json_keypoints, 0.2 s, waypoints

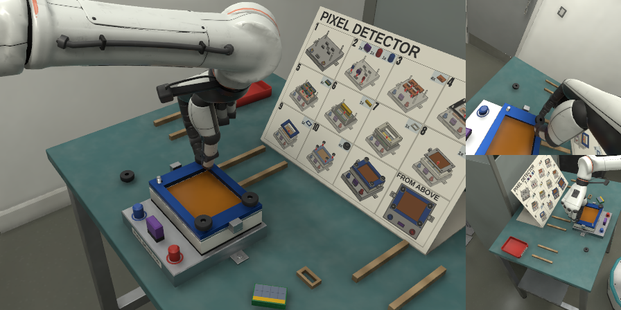R 578 -12 94, 0 0 -100, 43 90 0, 8, tips 22 47 176, 22 87 179, 9 64 89, -15 61 79, -31 59 73. Base. Camera 68 -517 611, 61 52 -59, 64 -77 -2
{"arm": {"points": [578.1, -11.4, 213.5, 572.2, -24.0, 93.6, 583.9, 0.9, 93.5], "thumb": [21.8, 46.8, 175.9], "index": [22.2, 86.9, 178.5], "middle": [9.2, 64.4, 88.6], "ring": [-14.5, 61.1, 79.1], "little": [-30.8, 59.2, 72.6]}, "base": [0.0, 0.0, 0.000]}

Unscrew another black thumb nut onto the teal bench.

{"arm": {"points": [578.1, -11.2, 213.4, 569.9, -28.5, 93.4, 586.1, 5.8, 93.4], "thumb": [21.9, 38.3, 175.9], "index": [21.2, 95.9, 177.5], "middle": [9.2, 63.0, 94.6], "ring": [-14.5, 59.5, 84.1], "little": [-30.8, 57.7, 76.6]}, "base": [0.1, 0.0, 0.000]}
